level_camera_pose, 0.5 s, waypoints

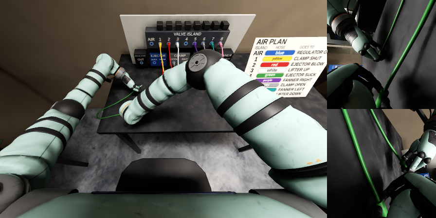R -93 519 330, 41 89 21, -36 -5 93, 4, tips 15 27 90, 15 49 92, 6 38 53. L -145 489 441, 48 83 30, -61 6 79, 3, tips 15 -27 90, 15 -48 92, 5 -38 53. Base. Head 0 52. Camera 520, 0 85 52, 100 0 0
R477630333541589521464495593004t500500500i500500500m500500500 L464622360548583530439506579003t500500500i500500500m500500500 B500500500 E500500

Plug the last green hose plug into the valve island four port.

R477629333540589522461495592000t501506497i501493497 L462607357565562543439510579000t501483491i503515490
